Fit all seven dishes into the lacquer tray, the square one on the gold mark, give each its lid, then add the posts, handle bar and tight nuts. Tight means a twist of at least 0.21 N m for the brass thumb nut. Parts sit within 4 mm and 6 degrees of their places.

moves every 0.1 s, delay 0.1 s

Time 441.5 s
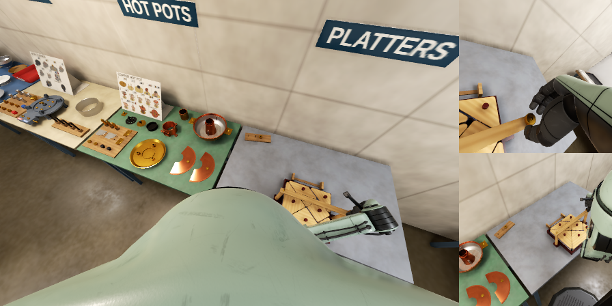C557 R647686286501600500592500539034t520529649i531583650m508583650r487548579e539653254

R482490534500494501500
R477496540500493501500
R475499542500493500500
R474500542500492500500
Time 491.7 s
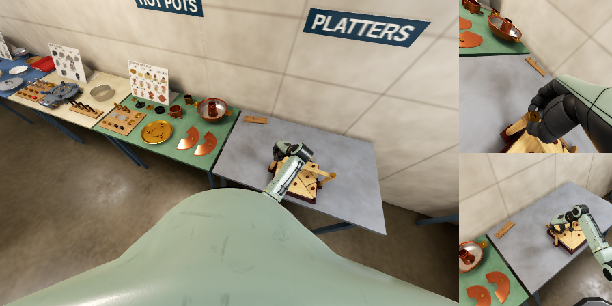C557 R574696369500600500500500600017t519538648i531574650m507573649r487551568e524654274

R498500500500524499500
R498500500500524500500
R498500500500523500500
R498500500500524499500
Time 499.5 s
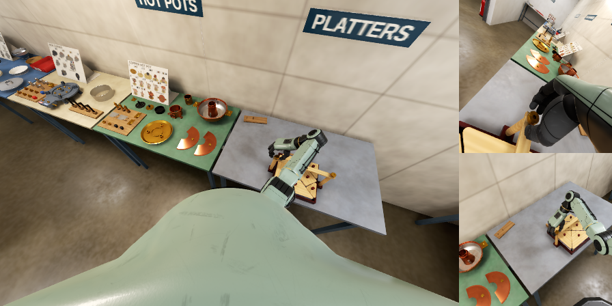C557 R573696371501600500409500542034t519530649i531583650m508583650r487548580e544637295

R500499500499468500500
R500499499499475500500
R500499500499481500500
R501499500499487500500
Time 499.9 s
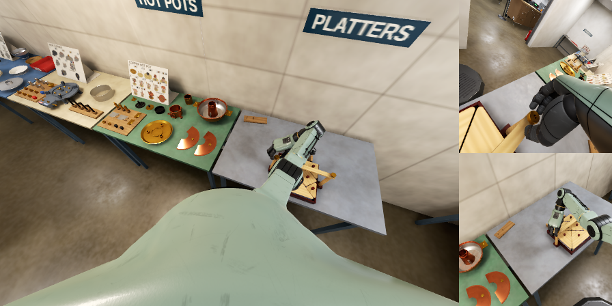C557 R572696371500600501400500499034t519530649i531583650m508583650r487548580e550624307

R501499500500492500500
R501500500500497500500
hold
hold
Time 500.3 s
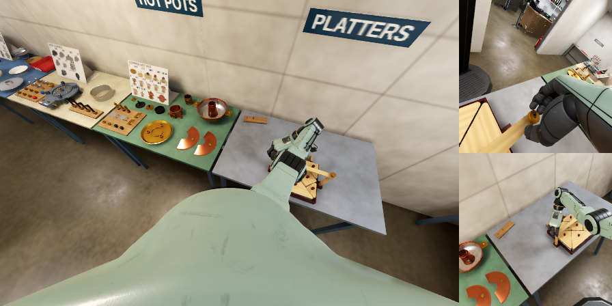C557 R572696371500600501401500489034t519530649i531583650m508583650r487548580e551618312

hold
Rt500504500i500496500m500497500
Rt500505500i500495500m500495500
Rt500505500i500494500m500495500
Rt500504500i500494500m500495500
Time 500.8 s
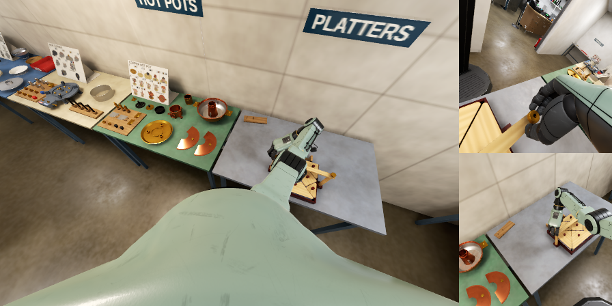C557 R572696371500600500401500489027t519534649i531579650m508579650r487548580e551618312

Rt500504500i500494500m500495500
Rt500504500i500499500m500495500
R500500500t500504499i499496499m500498499
Rt501513496i499492497m500495497r500501497
Rt502518494i498489496m499493496r500500496
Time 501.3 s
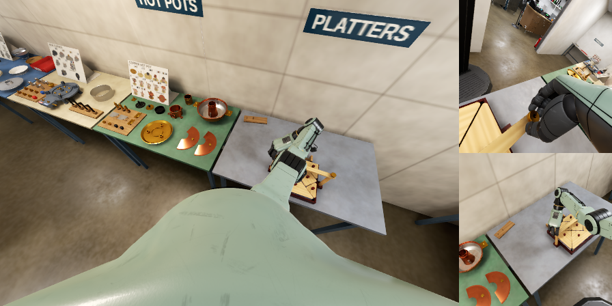C557 R572696371500600500401500489021t520536649i531576651m508576650r487548580e551618312

hold
Ri498489497m500492497r500500497
Rr500500497
Rt501517495r500500497
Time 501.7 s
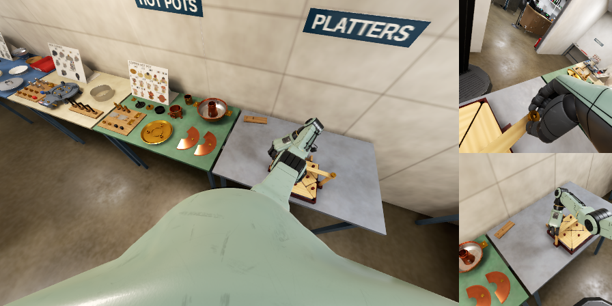C557 R572696371500600500401500489018t520538648i531575650m508574649r487548575e551618312

Rr500501497
Rr500501497
hold
Rr500501497
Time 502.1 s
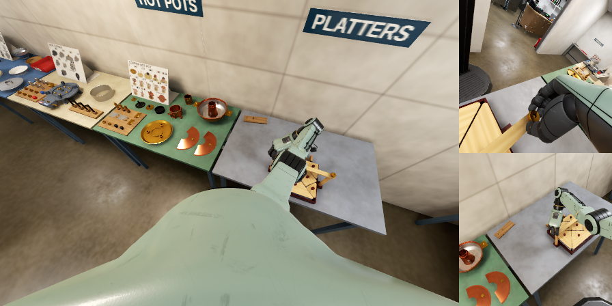C557 R572696371500600500401500489018t519538648i531575650m508574649r487549571e551618312

hold
hold
R500499500500505500500r500502499
R500499500500511500500
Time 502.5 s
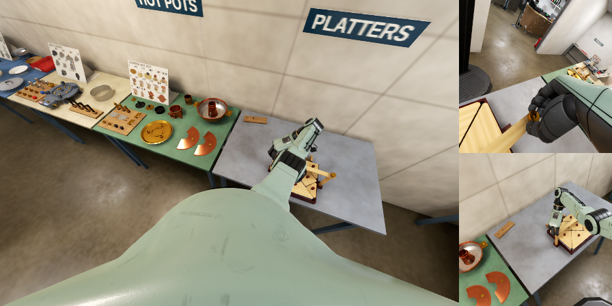C557 R572696371500600500400500490018t519538648i531575650m508574649r487550568e551618312

R500499500500517500500
R500499500500522500500
R500499500501524500500
R500499499501524500500
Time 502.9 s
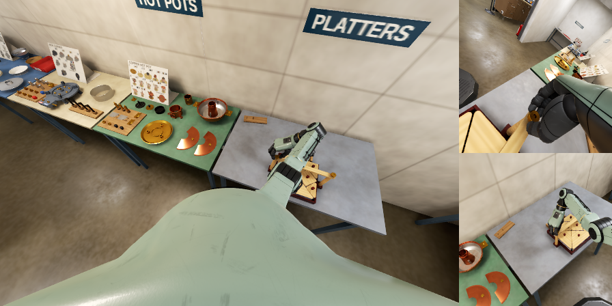C557 R573696371500600500402500518018t518538648i531575650m508575649r487552568e549626305

R500499499500524500500t504518494m499492497
R500500500500524500500t504521493i498488496m499491496
R500500500501524500500t505523492i498487496m499490496
R500499500501524500500t504525492i498486496m500490496
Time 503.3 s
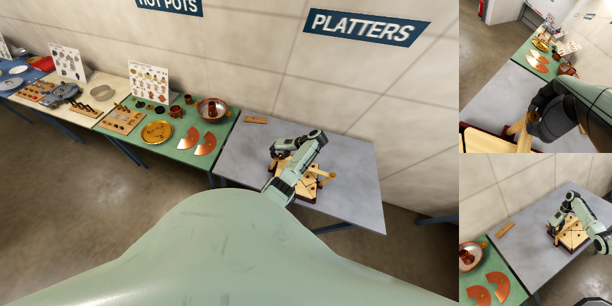C557 R573696371500600500413500548018t519538648i531575650m508574649r487552568e544637295

R499500500500524500500
R499500500500524500500t504524492i497486495
R499500500500523499500
R499500500500523499500
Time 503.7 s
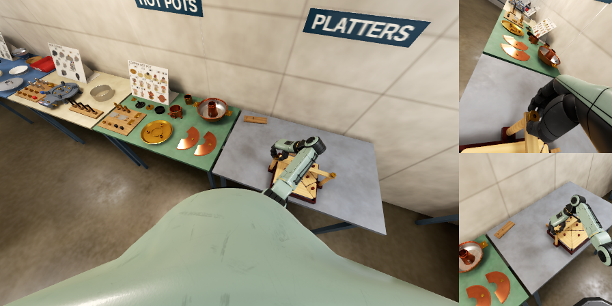C557 R574696370500600500440500580017t519538648i532574650m508574649r487552568e537645286

R499500500500524500500
R499500500500524500500
R499500500500524499500
R499500500500524499500
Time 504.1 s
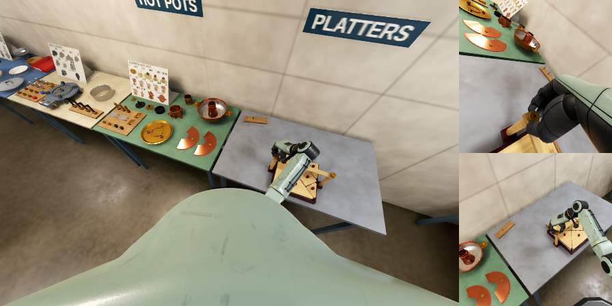C557 R574696369500600499472501596017t518538648i531574650m508574649r487552568e530651279

R499500500501524500500
R499500500501524500500
R499500500500524499500t506525491m499490496
R499500500499523499500
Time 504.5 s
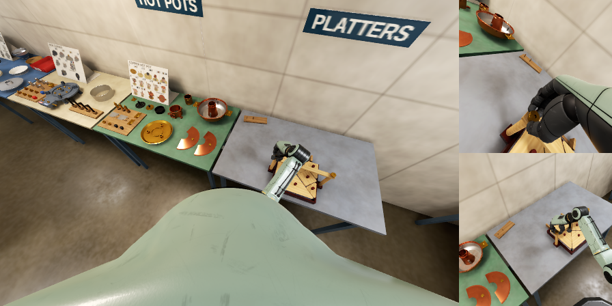C557 R574696369500600500509500600017t518538648i531574650m508574649r487552568e522655273

R499500500500523500500
R499499501500524500500
R499499501500524499500
R499500501500524499500
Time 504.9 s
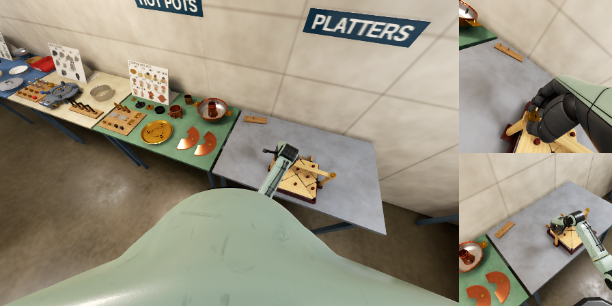C557 R573696368500600500544500590017t519538648i531574650m508574649r487552568e517657270

R499500501499524500500
R499500501499524500500
R499500501499524500500
R499499501499524499500
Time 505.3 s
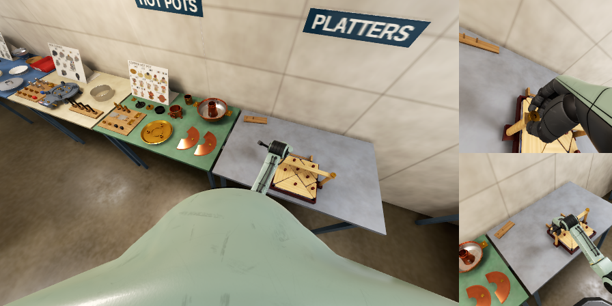C557 R573696368500600500570500571017t519538648i531574650m508574649r487552568e513658271

R499499501499524499500
R500499501500524500500
R500499501500524500500
R500499502499524500500
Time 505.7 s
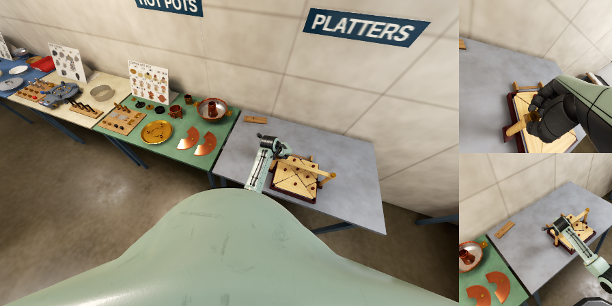C557 R572696367500600501593500537017t519538648i531574650m508574649r487552568e512657275

R500499502499524500500
R499499502499524500500
R500499502499524500500
R500499502499524500500
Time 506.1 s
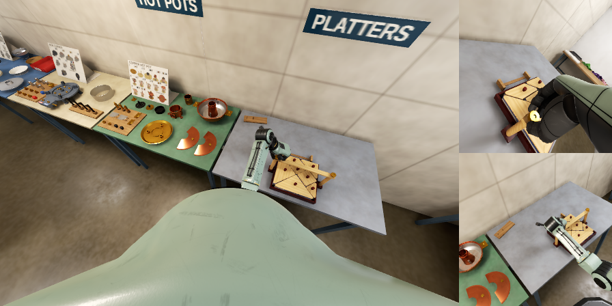C557 R571696368500600501600500506017t519538648i531574650m508574649r487552568e513654283

R500499502499524501500
R501499502499524501500
R500499501499525500500
R500499501499524500500
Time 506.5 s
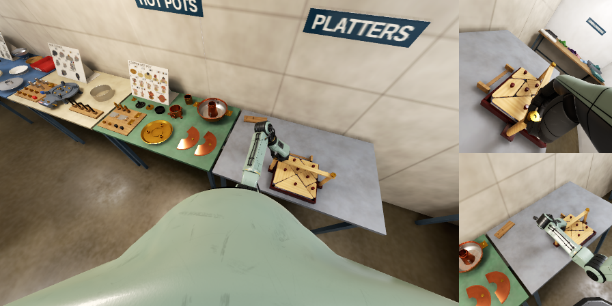C557 R571696368500600501594500465017t519538648i531574650m508574649r487552568e515648294

R501499501499519501500
R501499501499513501500
R500499501499507501500
hold
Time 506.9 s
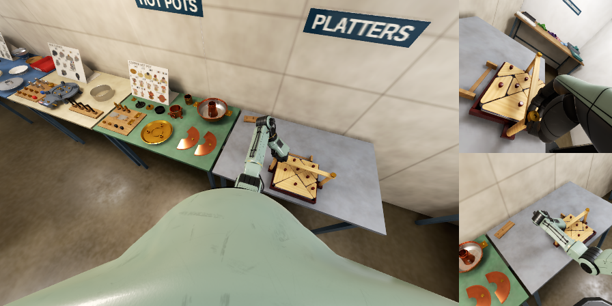C557 R571696368500600500582500442017t519538648i531574650m508574649r487552568e518643302

Rt507524491i497486495
hold
Rt506522493i497487496m500492497r500500499
Rt505517495i498489497m500494498
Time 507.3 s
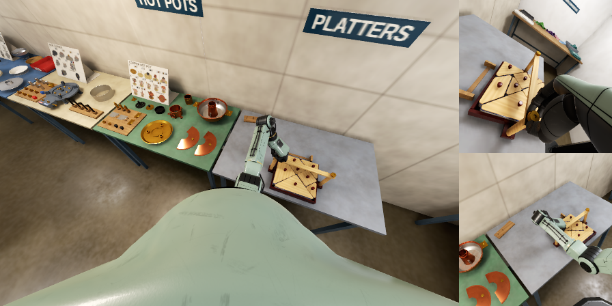C557 R571696368500600500581500442017t520538648i531574650m508574649r487552568e518642303

Rt504513496i498491497m500496498
Rt504511497i499492497m500497499
Rt504509498i499493498
Rt504508498m501498499
Rt504507499i498494499m501499500
Rt502505499i499495499m500499500
Rt500502500i500498500m500499500
Rt499500500i500500499m499500500
Rt500499500i500501500
Rm500501499
R500500500t500499500i500501500
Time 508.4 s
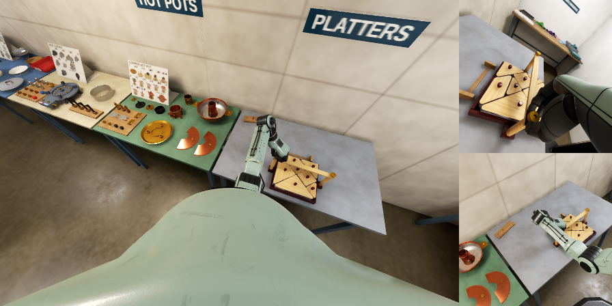C557 R571696368500600500581500442021t520536649i531577651m507576650r487552567e518642303

Rt500497500i500503500m500503500
Rt500494499i500506499m500507500r500498504
Rt500495500m501508500r500497507
Rm501504500r500497509
Rr500499507
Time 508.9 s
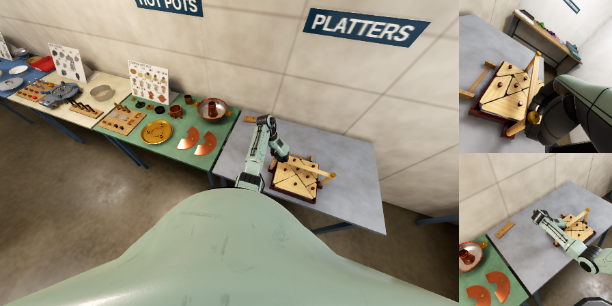C557 R571696368500600500581500442032t520531648i531582650m508583650r487550571e518642303

Rm500499500r500500505
Rm500499500r500500503
hold
Rr500500501
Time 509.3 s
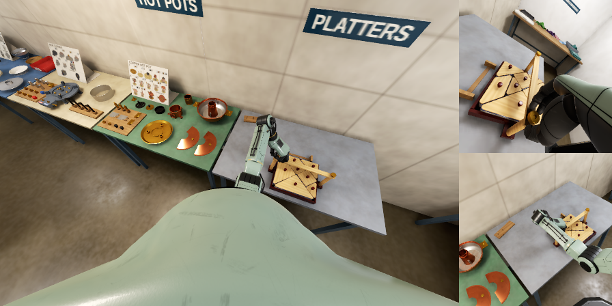C557 R571696368500600500581500442034t520530649i531583650m508583650r487549579e518642303

hold
R501500499500496500500
R502500499500492500500
R501501499500486500500
R500500500500481500500
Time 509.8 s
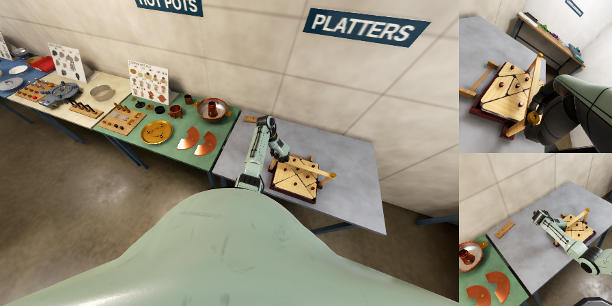C557 R571696368500600499585500447034t520530649i531583650m508583650r487549579e518643301

R499500500501474500500
R500500501501468500500
R500501499500466499500
R500500499500466499500
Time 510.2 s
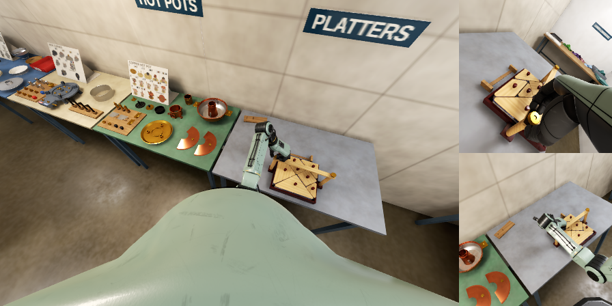C557 R572696368499600499598501483034t520530649i531583650m508583650r487549579e515650291

R500500499501466500500
R500500500501466500500
R500500500501465500500
R500500500501465501500
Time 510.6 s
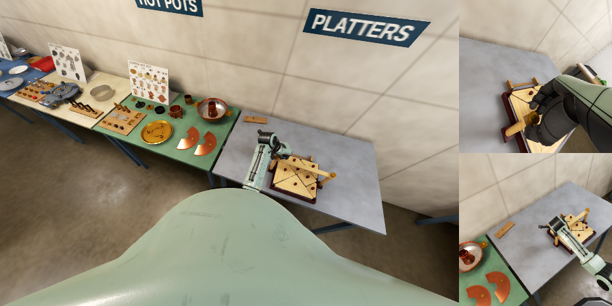C557 R572696368500600499594500534034t520530649i531583650m508583650r487549579e513656278

R501500500501467501500
R501500500501469500500
R501500500501469500500
R500501500501469501500
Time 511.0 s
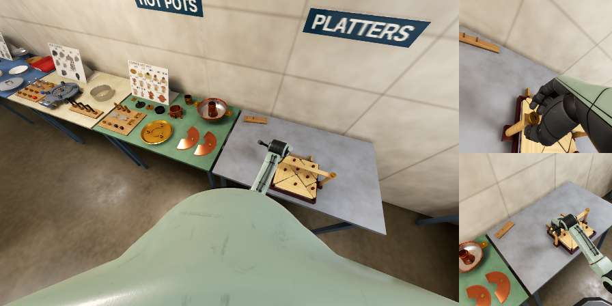C557 R573696368501600499566500575034t520530649i531583650m508583650r487549579e514657271

R500501500500468501500
R500500500500468501500
R501500500500467501500
R501501500500466501500
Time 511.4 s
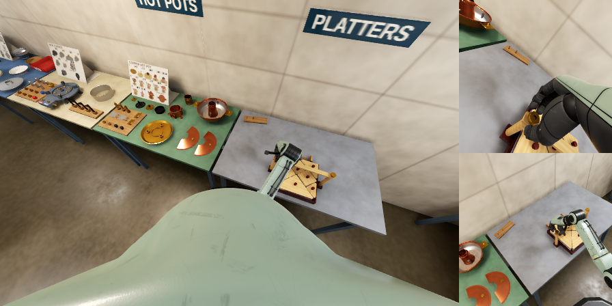C557 R574696369501600499523500597034t520530649i531583650m508583650r487549579e519656272

R500500501500466501500
R500499501500466501500
R501499500500466501500
R500499500500465501500
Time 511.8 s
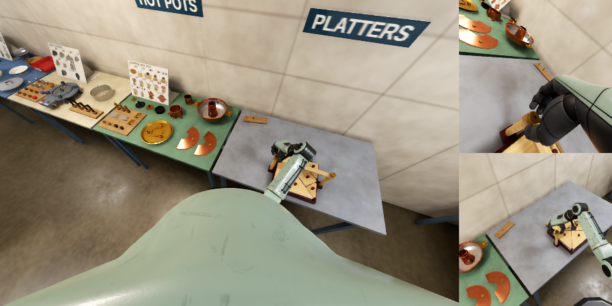C557 R574696370501600500472500596034t520530649i531583650m508583650r487549579e528652278

R500499500499465501500
R500499500499466501500
R500499500499466501500
R500499500499466501500
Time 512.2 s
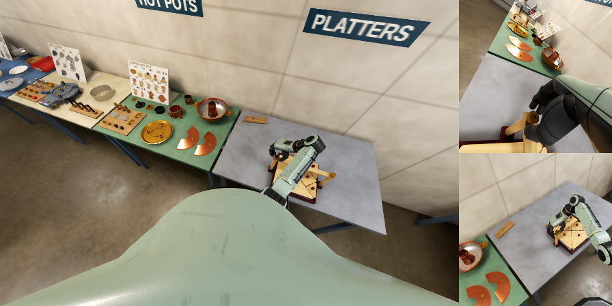C557 R573696371501600501427500568034t520530649i531583650m508583650r487549579e539643288

R500499500499466501500
R500499499499466500500
R499499499499469500500
R499499500499474500500
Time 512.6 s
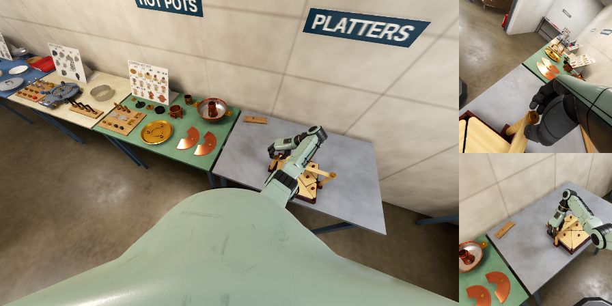C557 R573696371501600501403500523034t520530649i531583650m508583650r487549579e547630301

R500499500499480500500
R500499501500487500500
R501499501500493500500
hold
